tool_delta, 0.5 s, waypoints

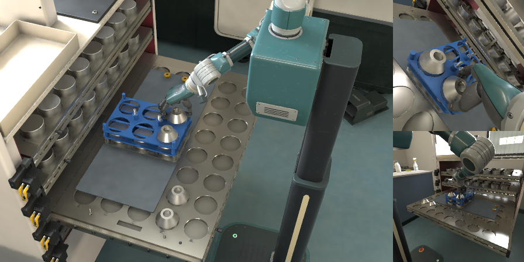R -62 1278 1274, -2 100 4, -100 -2 -3, 70, tips 15 4 125, 23 89 126, 6 88 125, -10 43 56, -22 42 51. Base. Camera 1394, 1 73 68, 100 -1 0

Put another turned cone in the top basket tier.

R500499500500500500516t500492500i500508500m500509500r500500505l501498505 B500500500
